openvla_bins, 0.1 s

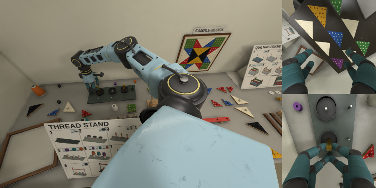R -312 -44 742, 0 61 79, 5 79 -61, 7, tips 18 -11 130, 19 12 130, -19 5 130, -19 -4 130. L -481 343 134, 0 61 79, -55 66 -51, 80, tips 18 48 131, 19 -48 131, -19 -49 131, -19 48 131. Base. Head -64 52. Camera 630, 0 -61 -79

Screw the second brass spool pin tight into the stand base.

128 128 128 130 138 140 0 128 128 128 128 128 128 128 128 128 128 128 128 128 128 128 128 128 128 185 128 128 128 128 128 128 128 128 128 128 128 128 128 128 128 128 128
